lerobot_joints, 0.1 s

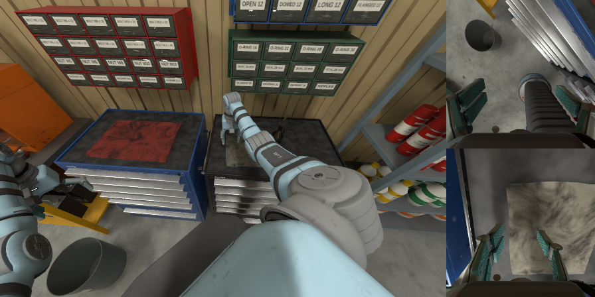R joints 47 29 54 18 -104 24, 472 -437 46, -1 -2 -100, -66 -75 2, 64. L joints 65 0 46 0 -110 0, 553 212 129, 0 0 -100, 0 -100 0, 120. Torso joints 491. Camera 81 -51 608, 50 -42 -76, -65 -76 0
{"right_j1.pos": 47.1, "right_j2.pos": 28.7, "right_j3.pos": 54.0, "right_j4.pos": 18.2, "right_j5.pos": -104.0, "right_j6.pos": 23.7, "right_grip.pos": 53, "left_j1.pos": 65.1, "left_j2.pos": -0.1, "left_j3.pos": 45.6, "left_j4.pos": -0.1, "left_j5.pos": -110.5, "left_j6.pos": 0.0, "left_grip.pos": 100, "t1.pos": 491.2}

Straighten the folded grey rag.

{"right_j1.pos": 48.3, "right_j2.pos": 27.3, "right_j3.pos": 47.3, "right_j4.pos": 15.9, "right_j5.pos": -98.9, "right_j6.pos": 21.8, "right_grip.pos": 53, "left_j1.pos": 64.9, "left_j2.pos": -0.1, "left_j3.pos": 46.1, "left_j4.pos": -0.1, "left_j5.pos": -111.0, "left_j6.pos": 0.0, "left_grip.pos": 100, "t1.pos": 491.2}
